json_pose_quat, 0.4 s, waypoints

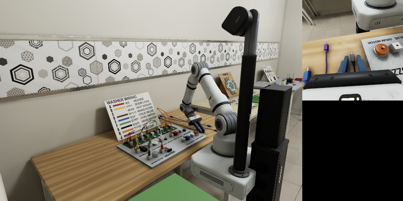R 346 -200 835, -76 9 -64, 11 99 0, 26. Base. Camera -384 958 1415, 72 -65 -25, -68 -73 -3
{"arm": {"position": [0.346, -0.200, 0.835], "rotation": [0.421, -0.049, -0.905, -0.025], "gripper": 0.026}, "base": [0.000, 0.000, 0.000]}

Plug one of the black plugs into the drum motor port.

{"arm": {"position": [0.346, -0.200, 0.833], "gripper": 0.000}}
